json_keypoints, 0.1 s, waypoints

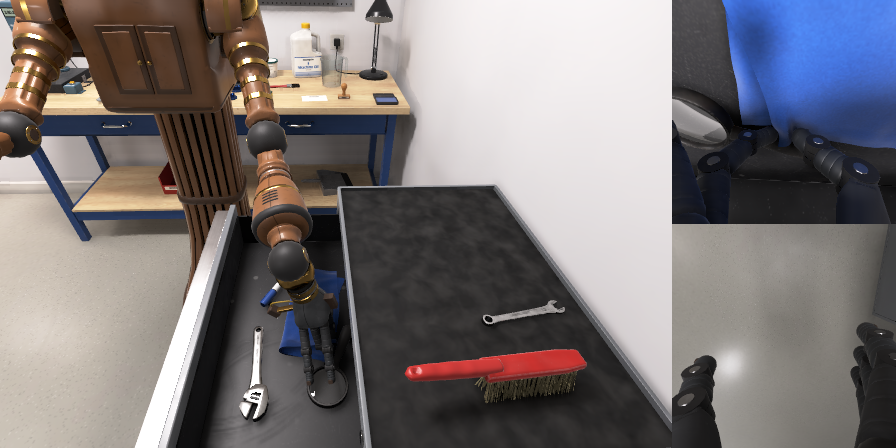R 700 -237 244, 0 0 -100, 0 100 0, 126, tips 0 -75 145, 23 74 147, 0 74 147, -23 74 147. L 698 451 22, 13 34 -93, -98 20 -6, 13, tips 0 17 144, 23 -101 131, 0 -14 146, -23 -101 131. Camera 1132 426 708, -77 6 -63, 6 100 2
{"right": {"points": [700.4, -236.9, 364.4, 700.3, -309.9, 244.4, 700.3, -163.8, 244.4], "thumb": [0.0, -75.3, 145.1], "index": [23.0, 73.6, 146.7], "middle": [0.0, 73.6, 146.7], "ring": [-23.0, 73.6, 146.7]}, "left": {"points": [682.5, 410.9, 134.0, 682.1, 454.4, 21.0, 713.9, 447.9, 23.1], "thumb": [0.0, 16.6, 144.4], "index": [23.0, -100.6, 131.0], "middle": [0.0, -13.7, 145.6], "ring": [-23.0, -100.6, 131.0]}}

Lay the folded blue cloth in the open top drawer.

{"right": {"points": [699.4, -236.5, 365.2, 699.5, -309.7, 245.2, 699.3, -163.6, 245.1]}, "left": {"points": [651.0, 410.7, 130.5, 679.7, 454.4, 22.1, 698.6, 450.5, 27.4], "thumb": [0.0, -6.4, 133.4], "index": [23.0, -91.5, 138.9], "middle": [0.0, 18.3, 128.2], "ring": [-23.0, -91.5, 138.9]}}
